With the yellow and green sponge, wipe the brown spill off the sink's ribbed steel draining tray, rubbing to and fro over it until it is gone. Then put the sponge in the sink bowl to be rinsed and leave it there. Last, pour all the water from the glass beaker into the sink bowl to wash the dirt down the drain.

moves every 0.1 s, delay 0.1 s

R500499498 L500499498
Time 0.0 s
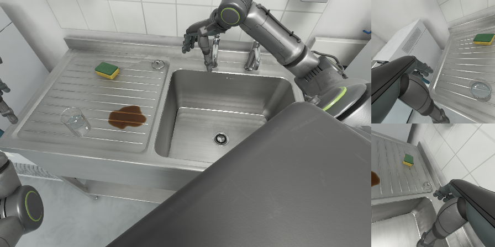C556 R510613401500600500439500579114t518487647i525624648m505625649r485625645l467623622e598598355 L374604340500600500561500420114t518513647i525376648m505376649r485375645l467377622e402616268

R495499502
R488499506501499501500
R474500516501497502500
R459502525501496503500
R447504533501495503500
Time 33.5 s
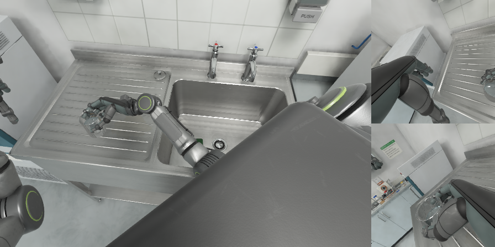C556 R411653359424538447443500582061t519516648i525593649m505596649r485595644l467591630e523648305 L374604340500600500561500420114t518513647i525376648m505376649r485375645l467377622e403616268

R578497518500518501500
R578499518500519501500
R578499518500519500500
R578499518500519500500
R577498518500519500500
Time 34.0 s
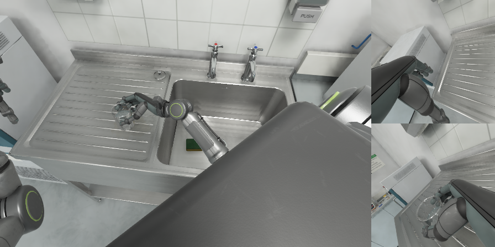C556 R440653367413538467465500594061t519516648i525593649m505596649r485595644l467591630e547653297 L374604340500600500561500420114t518513647i525376648m505376649r485375645l467377622e402616268

R577498518500519501500
R577498518500519501500
R577499518500519501500
R577499518500519500500
R576499518501519499500
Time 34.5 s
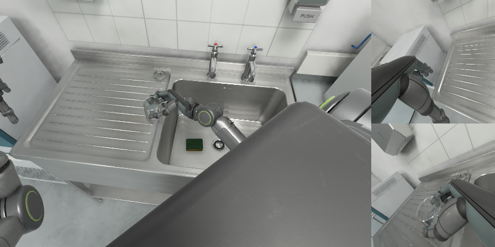C556 R469652375408538490489500599061t519516648i525593649m505596649r485595644l467591630e574651291 L374604340500600500561500420114t518513647i525376648m505376649r485375645l467377622e402616268

R574498518503519497500t500525496m500491498
R572498518505518494500
R567498516507517489500
R561498515510516485500
R555498513511514481500
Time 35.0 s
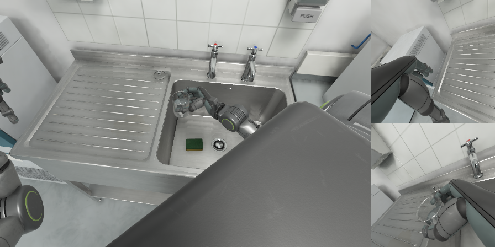C556 R496653383411544513512495599061t518516648i525593649m505596649r485595644l467591630e597643288 L374604340500600500561500420114t518513647i525376648m505376649r485375645l467377622e402616268

R550498512512513479500
R546498512512512478500
R544498512513511478500
R542499511512511478500
R539499510511510480500
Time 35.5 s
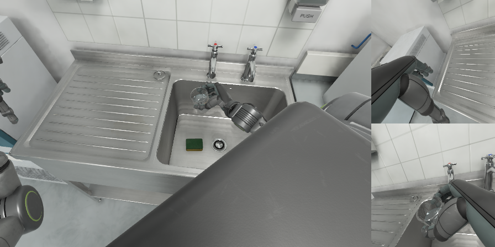C556 R514653388427561532523478595061t518516648i524593649m505596649r485595644l467591630e608637286 L374604340500600500561500420114t518513647i525376648m505376649r485375645l467377622e402616268

R531499507509508483500
R522499505507506488500
R513500503
R507499501
R503499500501501498500
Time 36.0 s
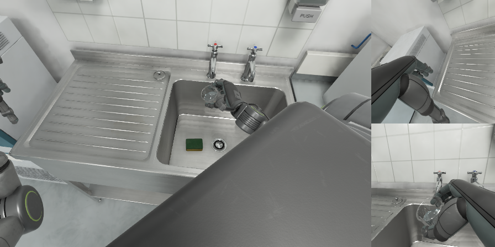C556 R526654392445570546526462589061t518516648i524593649m505596649r485595644l467591630e611635285 L374604340500600500561500420114t518513647i525376648m505376649r485375645l467377622e402616268

hold
hold
hold
R500499498501500497500
R499499498502500495500
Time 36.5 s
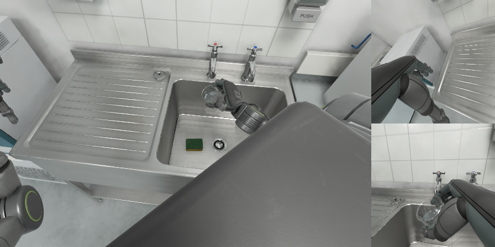C556 R527654393446570546526462589061t518516648i524593649m505596649r485595644l467591630e612635285 L374604340500600500561500420114t518513647i525376648m505376649r485375645l467377622e402616268

R498500498504500490500
R498501498505500486500
R497503497507500482500
R497504497508500479500
R496504497508500478500
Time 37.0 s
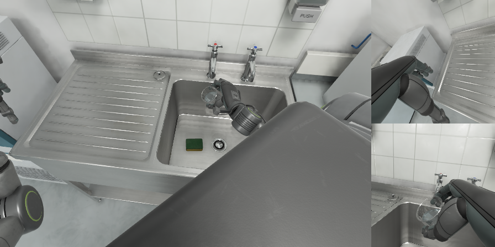C556 R527655393457575550520453586061t518516648i524593649m505596649r485595644l467591630e608638283 L374604340500600500561500420114t518513647i525376648m505376649r485375645l467377622e402616268

R496504497508500479500
R496504497507500480500
R496505497507500482500
R495504496507500483500
R495504496506500483500
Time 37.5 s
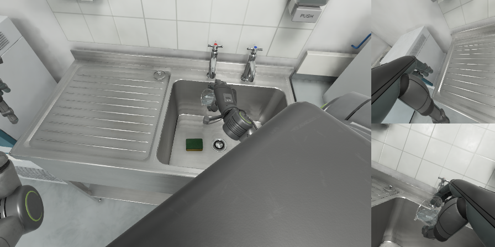C556 R527658392478579558506442581061t518516648i524593649m505596649r485595644l467591630e597644278 L374604340500600500561500420114t518513647i525376648m505376649r485375645l467377622e402616268

R495503496506500483500
R495503497506500483500
R494503497507500483500t501526496i500487498l500499500
R494503496507500483500
R493502496507500482500
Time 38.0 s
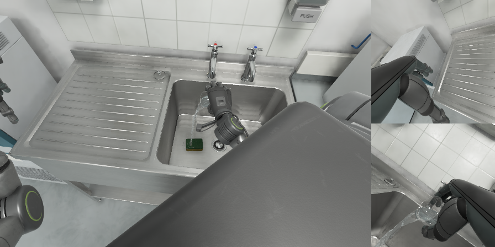C556 R526660392495576564492436576061t519516648i525593649m505595649r485594644l467590630e588648274 L374604340500600500561500420114t518513647i525376648m505376649r485375645l467377622e402616269

R493501495507500482500
R493500496507500481500
R493501496506500481500
R492501496507500481500
R492501495507500480500
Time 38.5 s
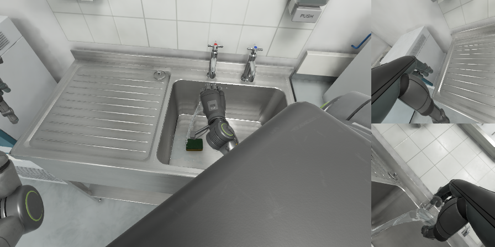C556 R524661392514569571475433570060t519516648i525593649m505595649r485594644l467590630e578652268 L374604340500600500561500420114t518513647i525376648m505376649r485375645l467377622e402616269

R491501495508500478500
R490502495508500477500
R490501495508500478500
R491502495508500479500
R493501496506500484500
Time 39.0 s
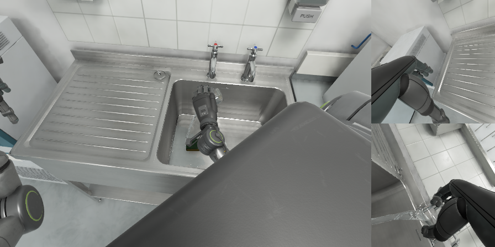C556 R521661391532555577457436564060t519516648i525593649m505595649r485594644l467590630e568654263 L374604340500600500561500420114t518513647i525376648m505376649r485375645l467377622e402616269

R495501497504500488500
R497500498
hold
hold
hold
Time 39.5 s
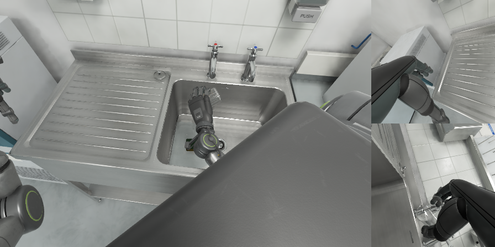C556 R520661390539547579449440561060t519516648i525593649m505595649r485594644l467590630e563654261 L374604340500600500561500420114t518513647i525376648m505376649r485375645l467377622e402616269

hold
hold
hold
R501498499500500502500
R503498499499500505500
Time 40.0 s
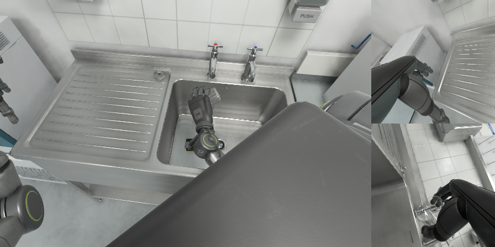C556 R520661390538547579449440561060t519516648i525593649m505595649r485594644l467590630e563654261 L374604340500600500561500420114t518513647i525376648m505376649r485375645l467377622e402616269

R506497500496500511500
R508496501494500517500
R510495502492500521500
R510495503492500523500
R510495503491500524500
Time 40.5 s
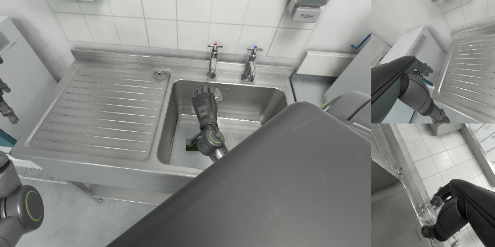C556 R522661391529558576460435565060t519516648i525593649m505595649r485594644l467590630e567654263 L374604340500600500561500420114t518513647i525376648m505376649r485375645l467377622e402616269

R509495503491500525500
R509495502491500525500
R509495502491500525500
R509495502492500524500
R509494502492500524500
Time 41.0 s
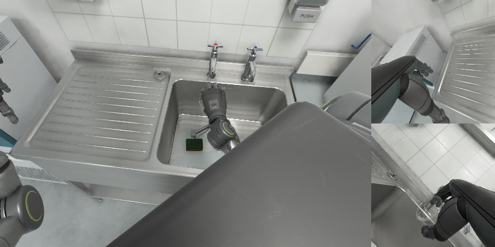C556 R524660392509572569480434572060t519516648i525593649m505595649r485594644l467590630e579651269 L374604340500600500561500420114t518513647i525376648m505376649r485375645l467377622e402616269

R509493501491500524500
R508491501491500525500
R506490500491500525500
R504490500491500524500
R499491499490499524500
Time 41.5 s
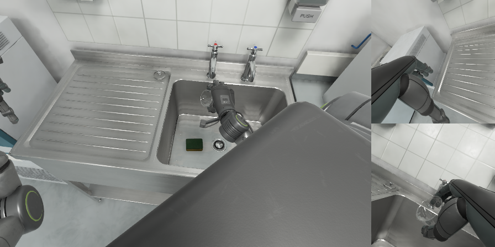C556 R526658392481578559503440580060t519516648i525593649m505595649r485594644l467590630e593646276 L374604340500600500561500420114t518513647i525376648m505376649r485375645l467377622e402616269

R493492497490497524500
R487493495489496524500
R484493494489496523500
R482494494489495523500
R480494494489495523500
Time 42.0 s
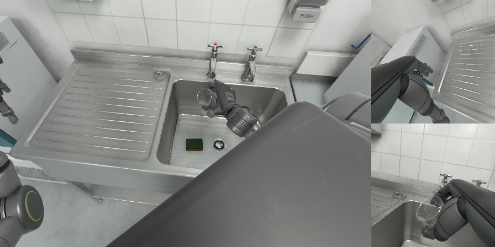C556 R522656391455576547517455588060t519516648i525593649m505595649r485594644l467590630e602641282 L374604340500600500561500420114t518513647i525376648m505376649r485375645l467377622e402616268

R480495493489495523500
R478495493488494523500t499526495
R472495491488493522500
R463495489488490521500
R450496485490488517500
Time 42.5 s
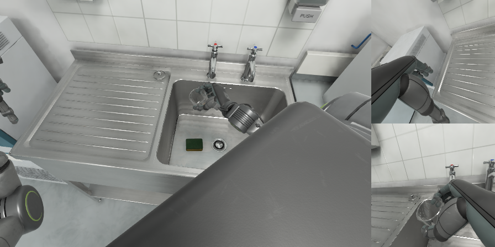C556 R513655389432565534521473594060t519516648i525593649m505595649r485594644l467590630e605639286 L374604340500600500561500420114t518513647i525376648m505376649r485375645l467377622e402616268

R439497483491485513500
R432498481493483509500
R428497480494481506500
R427498479495481505500
R427498479496481504500
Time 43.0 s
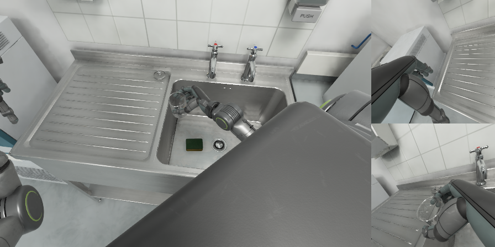C556 R490654382417555513507487599060t519516648i525593649m505595649r485595644l467590630e591646288 L374604340500600500561500420114t518513647i525376648m505376649r485375645l467377622e402616268

R426498479496481503500
R426499479496481503500
R425498479496481503500
R425499478496481503500
R425499478496480503500
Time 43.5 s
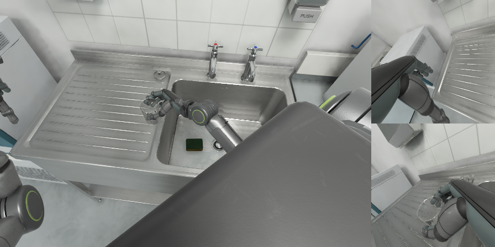C556 R462654374414551489484493598060t518516648i525593649m505595649r485595644l467590630e568652292 L374604340500600500561500420114t518513647i525376648m505376649r485375645l467377622e402616269

R425499478496480503500
R425499479496481503500
R424499479496481503500t501526496m500491498
R424499479497481503500
R424499478497481503500
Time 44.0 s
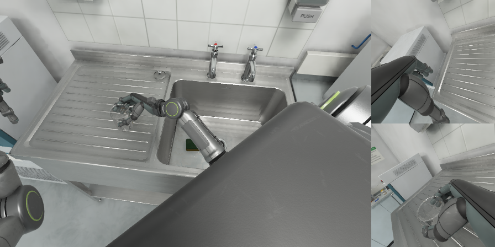C556 R431654365419545463458498591060t519516648i525593649m505595649r485595644l467590630e544653298 L374604340500600500561500420114t518513647i525376648m505376649r485375645l467377622e402616269

R424499478497481503500
R426500478496482503500
R434505481497484503500
R445512484497487502500
R463518488499491501500
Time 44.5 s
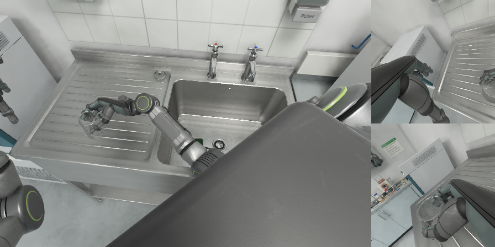C556 R404655357428539443438500578060t519516648i525593649m505595649r485595644l467590630e521647306 L374604340500600500561500420114t518513647i525376648m505376649r485375645l467377622e403616268

R480521493
R492519496
R498514498
R500508498
hold
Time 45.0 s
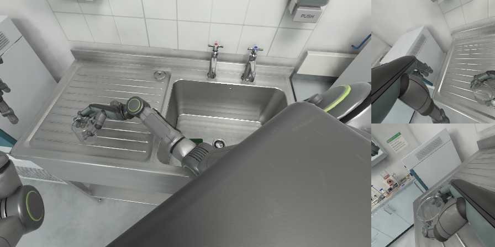C556 R397662355431538438433500574060t519516648i525593649m505595649r485594644l467590630e513644310 L374604340500600500561500420114t518513647i525376648m505376649r485375645l467377622e403616268

hold
hold
R501502499499500500500t500520498i500490499m500493499r500498500
Rt500507500i500497500m500498500r500499500
Rt499500500i500501500m500501500r500501500
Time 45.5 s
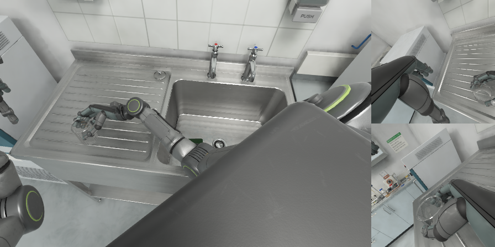C556 R397662355431538438433500574060t520516648i525593649m505595649r485594644l467590630e513644310 L374604340500600500561500420114t518513647i525376648m505376649r485375645l467377622e403616269

R502501499500500500500t500499500l500501500
Ri500501500m500501500r500501500l500502500
Rt500500499m500501500r500501500
Rt500498500i500503500m500503500r500503500l500504500
Rt499494500i500507500m500506500r500507500l500509500
